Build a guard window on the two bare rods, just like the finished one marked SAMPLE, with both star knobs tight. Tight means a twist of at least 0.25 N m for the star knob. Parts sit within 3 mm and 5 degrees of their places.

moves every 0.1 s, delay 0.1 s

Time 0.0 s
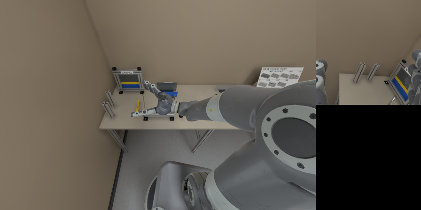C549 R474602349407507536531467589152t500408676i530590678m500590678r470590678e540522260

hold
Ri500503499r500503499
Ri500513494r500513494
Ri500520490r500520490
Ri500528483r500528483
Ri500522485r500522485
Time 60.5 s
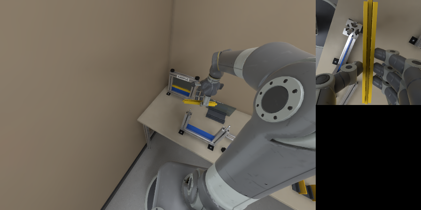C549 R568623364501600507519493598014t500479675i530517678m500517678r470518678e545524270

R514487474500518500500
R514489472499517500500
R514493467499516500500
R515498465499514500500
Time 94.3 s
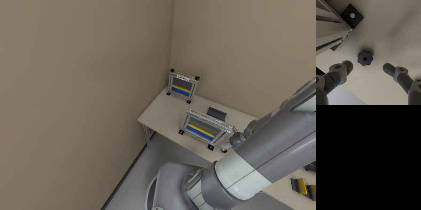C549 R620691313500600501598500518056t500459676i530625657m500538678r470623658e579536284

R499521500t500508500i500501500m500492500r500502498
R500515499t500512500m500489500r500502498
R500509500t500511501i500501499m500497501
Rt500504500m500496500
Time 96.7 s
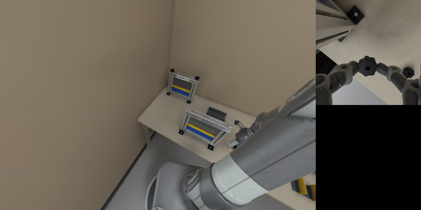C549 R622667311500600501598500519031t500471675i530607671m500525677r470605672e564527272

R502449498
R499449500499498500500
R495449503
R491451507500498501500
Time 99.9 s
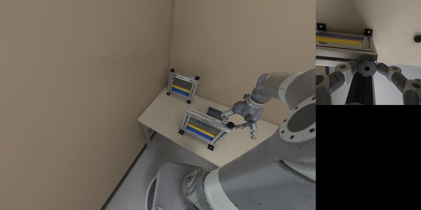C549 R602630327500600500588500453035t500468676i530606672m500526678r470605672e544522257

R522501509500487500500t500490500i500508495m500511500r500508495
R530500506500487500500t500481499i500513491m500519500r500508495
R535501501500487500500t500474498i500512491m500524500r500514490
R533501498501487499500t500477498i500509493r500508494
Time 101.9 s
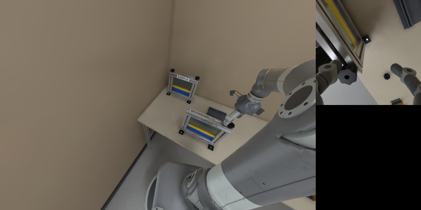C549 R609631338500600499588500548094t500437676i530624657m500554678r470621660e552524267

R516500514501487500500t500506500
R519500506501487500500t500507500r500503497
R521500496500486500500t500508500
R517500487500486499500t500505500
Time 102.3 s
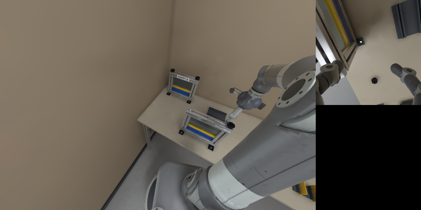C549 R615631342500600500577500564086t500445676i530624657m500554678r470620661e557525271

R509500483500486500500r500503497
R499500482500486500500t500497500
R492501483500486500500t500495500r500503497
R484501485500487500500t500493500r500503497
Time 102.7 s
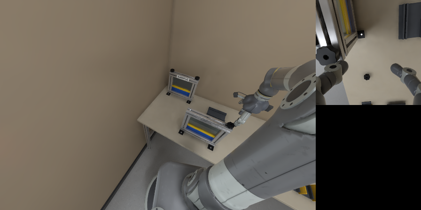C549 R617631336500600500564500577082t500449676i530624657m500554678r470619662e556525269

R478501488500487500500t500492500r500503497
R474500495500487500500t500491500r500503497
R470500502500488500500t500491499
R472500509500488500500t500495499
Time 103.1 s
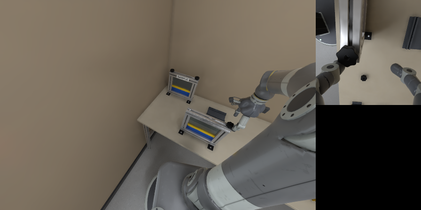C549 R609631333500600500547500588090t500441676i530624657m500554678r470616664e550523264

R476500514500488501500
R481500518500488501500t500501500
R487501520500488500500t500503501
R493500522500488500500t500505501
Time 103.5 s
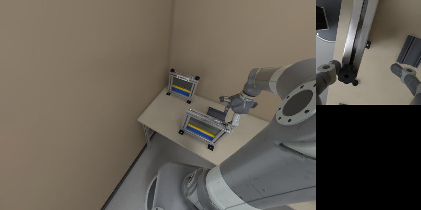C549 R599631340500600500527500596097t500434675i530624657m500554678r470616665e549523264

R499500522500487500500t500508501r500506495
R508500518500487500500t500510501
R516500511500486500500t500511501
R521500502501485500500t500508500r500505496
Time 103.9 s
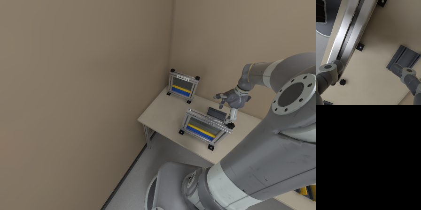C549 R600631348500600499509501600087t500444676i530624657m500554678r470618663e553524269

R520501493501485500500r500505496
R512501486500486500500t500499500r500505496
R504500482500487500500t500497500r500504496
R499500478500487500500t500494500
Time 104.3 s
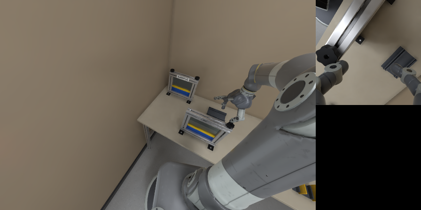C549 R605631345500600500490500600081t500450676i530624657m500554678r470623659e554525269

R493500475500488500500t500491500r500503497
R486500477500488500500t500489500
R477501481500489500500t500489500r500503497
R473500488499489500500t500493500r500504496
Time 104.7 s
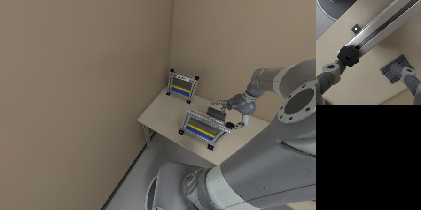C549 R602631336500600501470500595089t500442676i530624657m500554678r470622660e549523264

R473500493499488501500
R475500500500488501500
R477500506500488500500t500502500
R480500511500488500500t500504500
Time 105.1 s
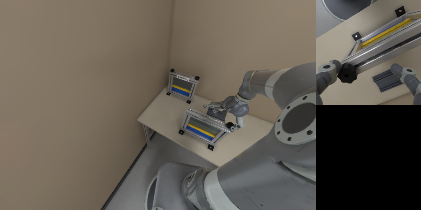C549 R590631334500600500451500587097t500434676i530624657m500554678r470621660e542522258

R484500516500487500500t500507500
R492500519500486500500t500510500
R502499520500486500500t500511501
R513500516500485500500t500508500
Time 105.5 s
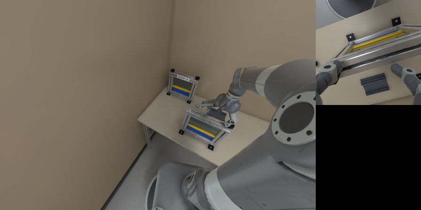C549 R586631341500600500436500577088t500443675i530624657m500554678r470621660e545522260

R518501508500485500500
R517500498501486500500
R517499490501486500500t500502500m500499500r500503497
R518500482500487500500t500508500m500491500
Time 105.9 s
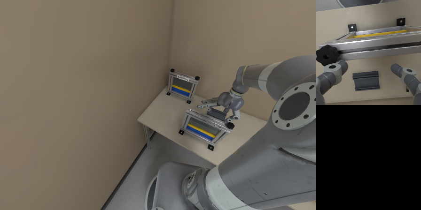C549 R591631342500600500423500563081t500450675i530624657m500554678r470621660e547523263

R519501475500488500500t500511501m500488500
R519501468500488500500t500511501m500488500r500504496
R517500462499489500500t500510501m500488500
R510500468499493501500t500511500m500488500
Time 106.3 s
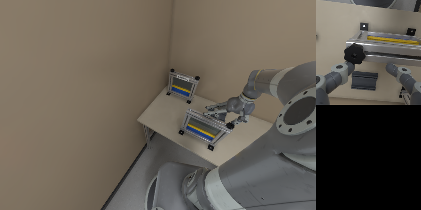C549 R599631332501600501411500546057t500462676i530624657m500543678r470620661e545522259

R503501485t500499500m500488500
R501501498m500488500
Rt500498500m500493500
Rt500512498i500497502m500490497r500503497
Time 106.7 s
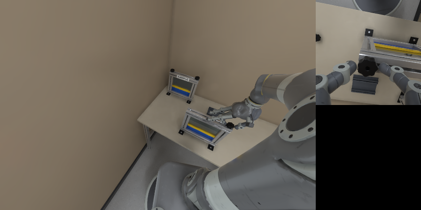C549 R601631327500600500409500542040t500464676i530624657m500528678r470620661e544522257

R500500499500502500500t500503500i500501500m500498500r500505496
R501500500500519500500t500505500m500501500
R501500500500538500500t500508498i500500501m500486496r500504497
R501500500500546500500t500520493i500494505m500468487r500499501
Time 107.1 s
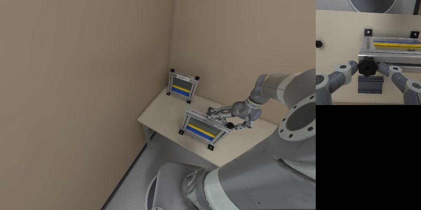C549 R601631327500600500420500559035t500469676i530624657m500527678r470622660e544522257

R501500500500548500500t500530487i500493506m500454476r500494505
R501499499500548500500i500492506m500456477r500491507
R501499499500548500500t500530488i500492506m500455477r500491507
R501499499500548500500i500492506r500492506
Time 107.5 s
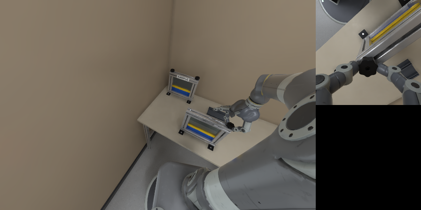C549 R601631327500600500480500598030t500471675i530617663m500525677r470616664e544522257

R501499499500548500500i500492505r500492505
R500499499500548500500i500492505r500494504
R500499499499548500500i500492505r500495503
R500499499499548500500t500529488i500492505r500494503
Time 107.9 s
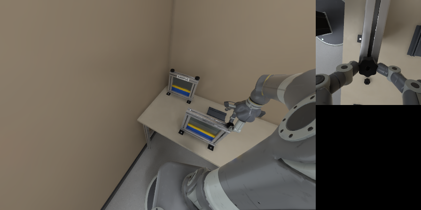C549 R602631326500600500560500580030t500471675i530606671m500525677r470607671e544522257

R500499499500548500500i500492505r500495503
R500499499500548500500i500494503m500456477r500495502
R500499499500546500500r500496502
R500499499500530500500
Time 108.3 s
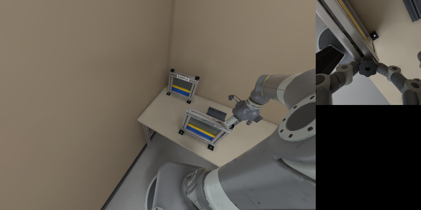C549 R602631326500600500596500529030t500471675i530598675m500525677r470601674e544522257

R500499500500511500500i500497501r500496502
hold
hold
R500499500500521500500
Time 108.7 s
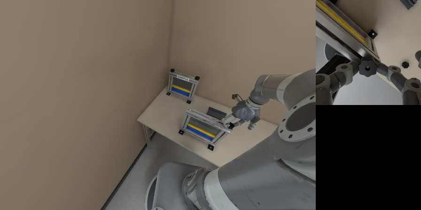C549 R601631326500600500599500512030t500471675i530595676m500525677r470597676e543522257

R500499499500540500500r500498500
R500499499500532501500
hold
hold
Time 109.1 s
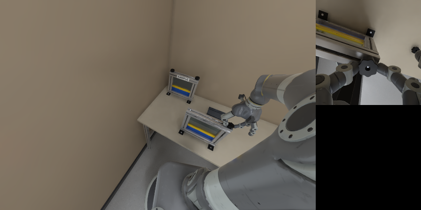C549 R601631326500600500596500473030t500471675i530595676m500525677r470594676e543522257

R500498500500502500500t500525490m500461481
Rt500511497m500482494
Rt500499500m500500501
R500498500t500498500m500502500
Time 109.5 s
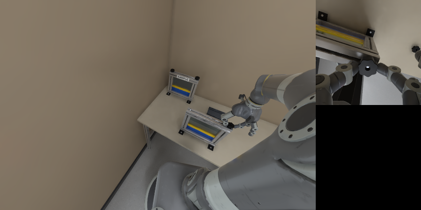C549 R601631326500600500596500473032t500470676i530595676m500525678r470595676e543522257

Rt500497500m500503500
Rt500497499m500503499
Rt500490500i500512494m500512500r500512494
Rt500490500i500517491m500511500r500520489
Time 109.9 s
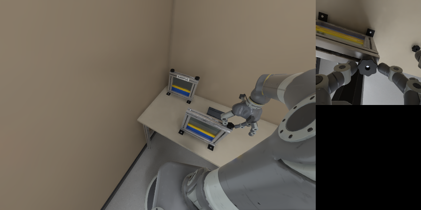C549 R601631326500600500596500471039t500466675i530595676m500529678r470595676e543522257

Rt500493500i500520488
Rt500497500i500516489r500515490
R500497500i500513490r500512491
R500491500i500509493r500510492
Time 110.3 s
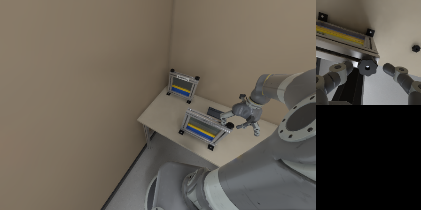C549 R601630326500600500596500471057t500459675i530619662m500539678r470618662e543522257

R504484498500499500500
R513480496500497499500i500502498
R524482494501493497500i500501499
R532490491502488495500
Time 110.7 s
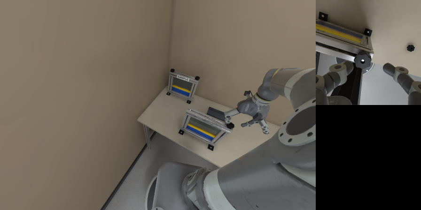C549 R606624325501600500597499475057t500459675i530624658m500539678r470624657e542522255

R535499489502485494500
R533507487501484493500
R530512487501484493500
R527516487501484493500
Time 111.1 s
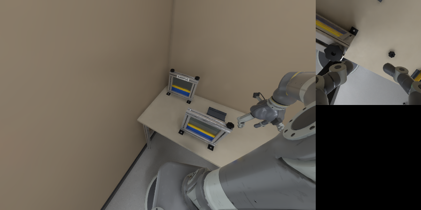C549 R622625319511599505599489501057t500459675i530625657m500539678r470624657e544522255

R526519487500484492500
R524522487500484491500
R522524487500484491500
R520526486499484491500
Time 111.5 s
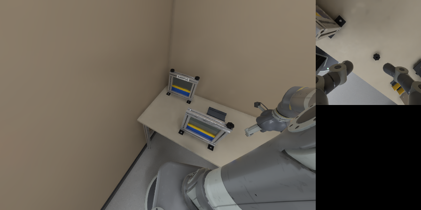C549 R632633314519598508595479522057t500459675i530625657m500539678r470624657e546522256

R519527487499484492500
R518528488499484491500
R517529488498485491500
R515529488498485491500
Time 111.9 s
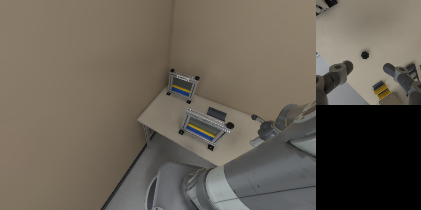C549 R641645309529595512584469545057t500459675i530625657m500539678r470624657e550523259

R515530488498485491500
R514530487497485490500
R512531487496485490500
R511532489496485490500
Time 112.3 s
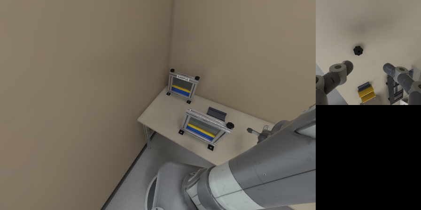C549 R648660303539591516563461567057t500459675i530625657m500539678r470624657e560525263

R512534489497486491500
R511535488497489493500
R509532489498493495500
R506524493499496497500
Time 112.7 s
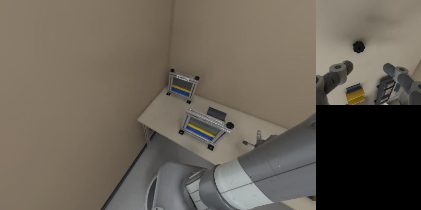C549 R653673298545587518548459578057t500459675i530625657m500539678r470624657e570528266

R503513496
R501505499
hold
hold
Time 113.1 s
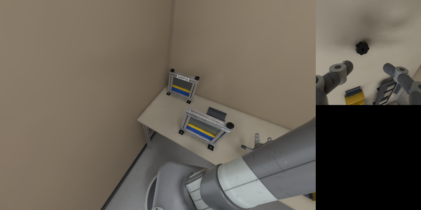C549 R654678297546587519545459579057t500459675i530625657m500539678r470624657e578531268

hold
R502502500499500502500
R504505500499500504500
R506507501497500508500
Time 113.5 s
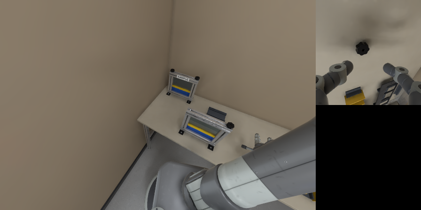C549 R655679297545588518546460579057t500459675i530625657m500539678r470624657e579531268

R508508502496500512500
R509509504495500514500
R510510504494501516500
R509511505494501517500
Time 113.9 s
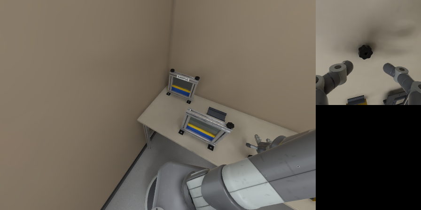C549 R658683298528595512552474581057t500459675i530625657m500539678r470624657e586535266

R508511504495500516500
R506512503496500513500
R505515502496500511500t500502500m500498500
R502519501498500506500t500504500i500498501m500493499r500499501
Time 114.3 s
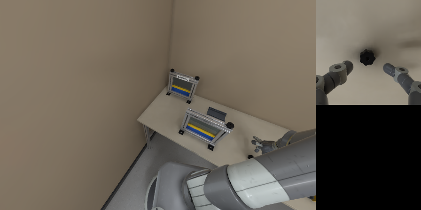C549 R660688299506600504556493582057t500459675i530625657m500539678r470624657e598543267

R501522500t500503500i500500499m500497500r500501500
R500519499t500510500i500501499m500490500
R499513500500500500500t500511501m500489501
R500506500t500511500
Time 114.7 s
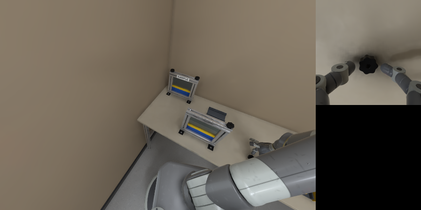C549 R661697299502600503557496582044t500464675i530625657m500532678r470625657e605549269

R500502500t500509498i500497503m500487496r500499501
Rt500518494i500493506m500472489r500496503
Rt500522492i500493506m500466485r500492507
R500499500t500520493i500492506m500469487r500492507
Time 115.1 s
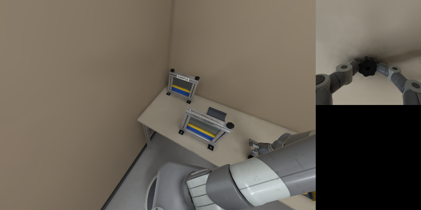C549 R661698299502600503557496582031t500471676i530621660m500525677r470621660e606550269

R500493500t500522492i500492506m500469487r500492506
R500485500t500521492i500492506r500492506
R500475500t500521493i500492505m500470488r500494504
R500469500t500520493i500492505
